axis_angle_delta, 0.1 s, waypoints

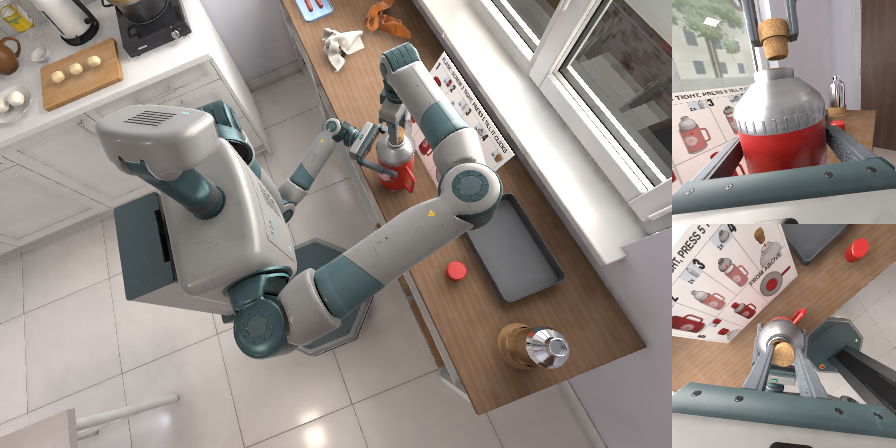R 516 171 312, 0 0 -100, -77 -64 0, 38. L 533 164 167, 64 -77 0, -77 -64 0, 118. Base. Camera 268 -337 1174, -2 35 -94, 92 -35 -15

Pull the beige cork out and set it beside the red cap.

right position: -0.2 -6.9 0.0; rotation: 0.03 -0.90 -0.44 0.2; gripper: 2.8
left position: 0.0 0.0 0.0; rotation: -0.71 -0.04 0.70 0.5; gripper: 10.8
base: 0.0 0.1 0.0
